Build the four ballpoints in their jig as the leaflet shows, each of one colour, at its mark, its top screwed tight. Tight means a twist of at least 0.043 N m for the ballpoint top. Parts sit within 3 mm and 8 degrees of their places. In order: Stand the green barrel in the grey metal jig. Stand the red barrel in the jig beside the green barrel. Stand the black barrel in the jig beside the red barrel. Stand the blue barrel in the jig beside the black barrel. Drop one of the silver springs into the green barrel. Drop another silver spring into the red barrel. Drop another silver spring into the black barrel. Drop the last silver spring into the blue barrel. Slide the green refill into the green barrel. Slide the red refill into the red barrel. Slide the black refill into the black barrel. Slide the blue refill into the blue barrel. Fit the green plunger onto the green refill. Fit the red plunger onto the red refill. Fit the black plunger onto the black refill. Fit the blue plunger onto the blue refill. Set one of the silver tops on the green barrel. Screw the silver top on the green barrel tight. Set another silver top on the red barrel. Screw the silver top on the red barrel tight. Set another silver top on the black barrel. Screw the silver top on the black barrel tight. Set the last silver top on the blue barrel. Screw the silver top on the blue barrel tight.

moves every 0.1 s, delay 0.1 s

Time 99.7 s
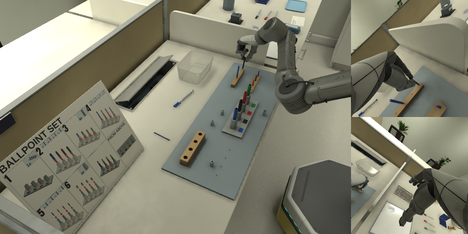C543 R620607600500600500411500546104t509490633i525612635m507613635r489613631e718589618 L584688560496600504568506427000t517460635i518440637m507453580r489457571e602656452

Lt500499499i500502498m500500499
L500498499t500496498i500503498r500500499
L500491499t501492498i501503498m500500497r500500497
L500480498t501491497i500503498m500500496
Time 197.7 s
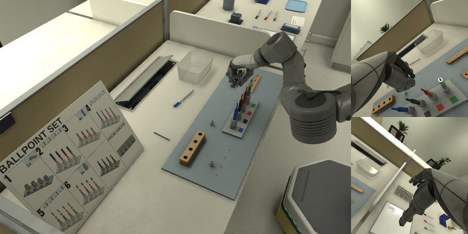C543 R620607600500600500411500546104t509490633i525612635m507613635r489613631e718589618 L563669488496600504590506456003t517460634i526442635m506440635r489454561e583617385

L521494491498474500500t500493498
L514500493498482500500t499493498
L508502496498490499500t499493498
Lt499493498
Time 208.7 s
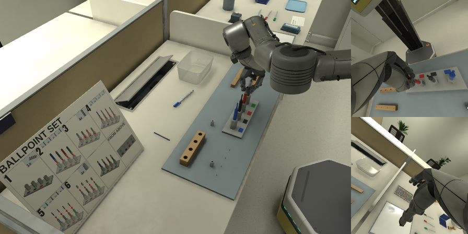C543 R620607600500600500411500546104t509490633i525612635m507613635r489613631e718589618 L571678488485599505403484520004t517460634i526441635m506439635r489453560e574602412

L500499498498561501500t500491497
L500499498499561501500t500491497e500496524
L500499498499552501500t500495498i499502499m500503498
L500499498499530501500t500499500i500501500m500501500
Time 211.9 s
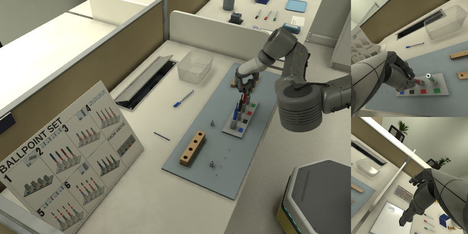C543 R620607600500600500411500546104t509490633i525612635m507613635r489613631e718589618 L571677488516599499598484490006t516462635i526439636m507440636r489457571e580620397

Lt501490497i499502498m500504498r500500497
L501499499500503500500t501492498i499500499
L501499500500523500500i499502499r500500497
L501500500500545500500t501493498i499503499r500500497e502482475
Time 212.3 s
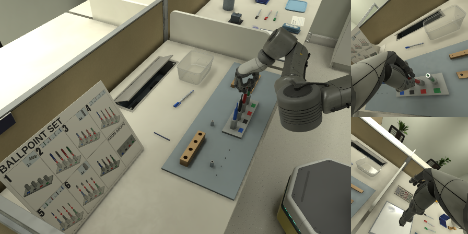C543 R620607600500600500411500546104t509490633i525612635m507613635r489613631e718589618 L571677488515599498598484486005t517461634i525439636m507440636r489457568e580620397

L502500500500558500500i499504498r500500497
L502500499501560499500t501492497i499505498m500504498r500500497
L502499499501561499500t501491497r500499497
L502499499501560499500t501490497m500505498r500499497e498468493
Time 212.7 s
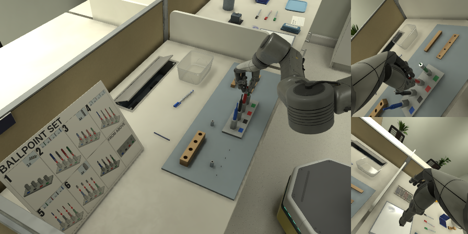C543 R620607600500600500411500546104t509490633i525612635m507613635r489613631e718589618 L571678488509599486558483421005t517460634i525439635m507441635r489456565e580612387

L502499500502558499500t501491497r500499497
L502499499501556499500t501491497r500499498
L502499498501554499500t501491497
L502499498500554499500t500491497m500504498r500498499
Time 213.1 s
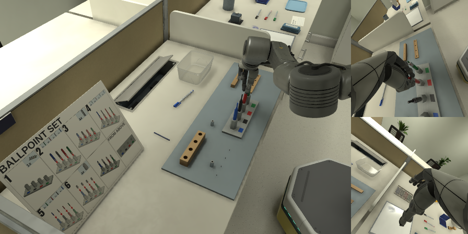C543 R620607600500600500411500546104t509490633i525612635m507613635r489613631e718588618 L571678488496599484482484403004t517460634i525439635m507441635r489455561e579600388

L502499499500556499500t500491497
L502499498499559499500t500491497
L502499498499560499500t500491497
L501499498499560499500t500491497i499506498
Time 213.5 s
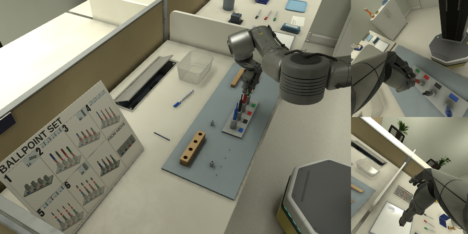C543 R620607600500600500411500546104t509490633i525612635m507613635r489613631e718588618 L571678488486599492418484446004t517460634i525439635m507441635r489453560e576599398

L501499498499560499500t500491497e495505543
L501499498498560500500t500491497
L500499498498561500500t500491497
L500499498498561500500t500491498m500504499e500499533
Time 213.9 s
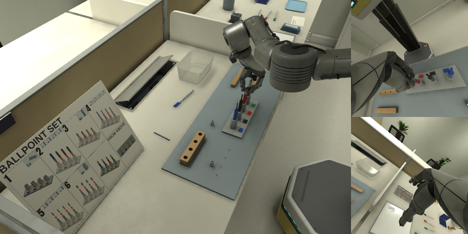C543 R620607600500600500411500546104t509490633i525612635m507613635r489613631e718589618 L571678488485599505405484526004t517460634i526439635m507441635r489453560e574601412

L499499497499560501500t500491498
L499499498499560501500t500491498
L500500498499546501500t500496498i499502499m500502499
L500500499499523501500t500500499i500499500m500500499
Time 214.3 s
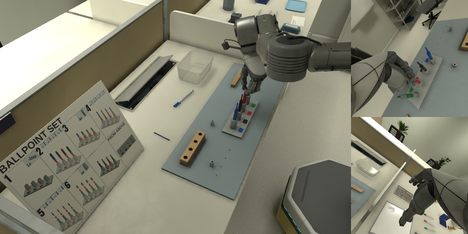C543 R620608600500600500411500546104t509490633i525612635m507613635r489613631e719588618 L571678488494599515456484588004t517460634i526439635m507441636r489453560e574601422

L500500499499492501500m500499500e500499503
L500499499499463501500t500501500m500498500
L501499499500446500500i500499500
L501499499500440500500t500501500i500498500m500498500e500504482
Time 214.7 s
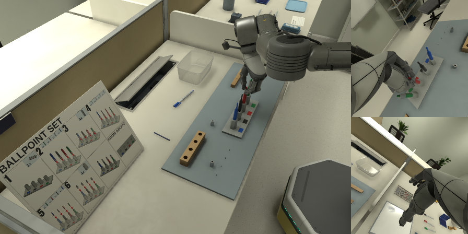C543 R620608600500600500411500546104t509490633i525612635m507613635r489613631e718589618 L571678488491599513446484583007t517462634i526438635m507440635r489453560e574601423

L501499499500439500500t499505500i500494500m500494500r500501501
L501499499501439500500t499506500m500491500r500502505e501501471
L501499499501440499500m500494500r500503507
L501499500501440499500t500501500r500502507e503495465
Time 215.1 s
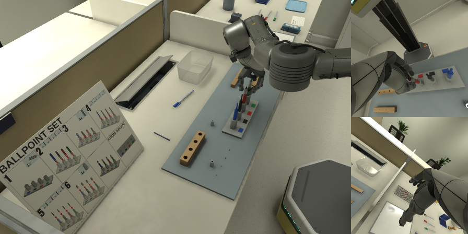C543 R620607600500600500411500546104t509490633i525612635m507613635r489613631e718589618 L571678488484599500401484504019t516467634i526432635m507432635r489455564e574602413

L501499500501439500500r500501505
L500499500501439500500r500500503
L500499499502441500500r500500502
L500499499502443500500
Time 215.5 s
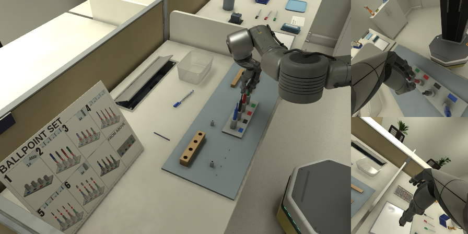C543 R620607600500600500411500546104t509490633i525612635m507613635r489613631e718589618 L571678488488599488425483436020t516467634i526431635m507431635r489457570e576599399

L501499500502444500500
L502499500502445500500e509518475
L502500500502445501500
L500500499501443501500
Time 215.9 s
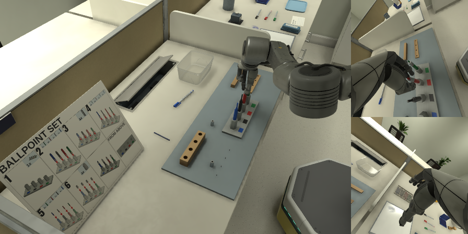C543 R620607600500600500411500546104t509490633i525612635m507613635r489613631e718589618 L571678488501599483503483401020t516467634i526431635m507431635r489457571e579600387

L500500500501440501500
L500499500501439501500
L500499500501439501500
L500499500500440501500e496525531
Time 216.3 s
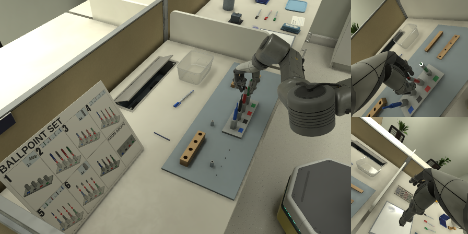C543 R620607600500600500411500546104t509490633i525612635m507613635r489613631e718589618 L571678488513599490575484436020t516467634i526431635m507431635r489457571e581613386

L501499499499447501500t500498500i500502500m500503500e494515535
L500498500499467502500t501496500i500505500m500505500
Lm500505500
L501500499499497501500t501496500i500505500m500505500
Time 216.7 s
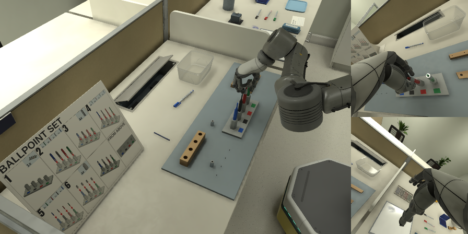C543 R620608600500600500411500546104t509490633i525612635m507613635r489613631e718589618 L571678488516599499598484490014t516465634i526435635m507435635r489457571e580620396

Lt501497500i500505500m500505500
Lt500497500i500505500m500505500
Lt500501500i500505500m500503500
Lt500497499i499501499m500501499
